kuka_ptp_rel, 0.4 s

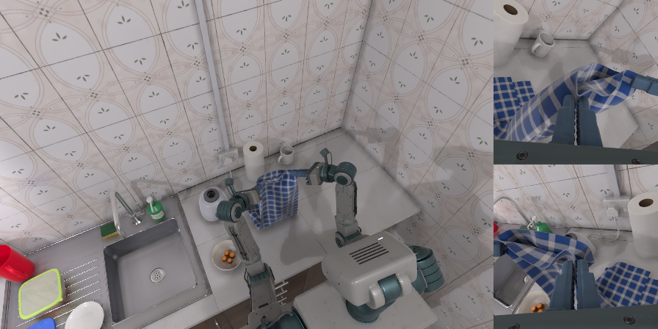R joints 36 3 129 40 -101 11, 590 -129 1287, 69 59 -42, 50 -81 -31, 3. L joints 39 -11 121 39 -108 14, 592 36 1287, 49 -74 -45, -53 -67 52, 2. Torso joints 857. Camera -10 277 2236, 60 -20 -77, -41 -91 -8

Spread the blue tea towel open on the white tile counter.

R: PTP_REL {A1 -7.34, A2 2.64, A3 4.56, A4 4.06, A5 2.30, A6 1.84}
R: GRIP(2.0)
L: PTP_REL {A1 -6.36, A2 1.06, A3 3.65, A4 5.47, A5 -0.70, A6 3.98}
L: GRIP(4.1)
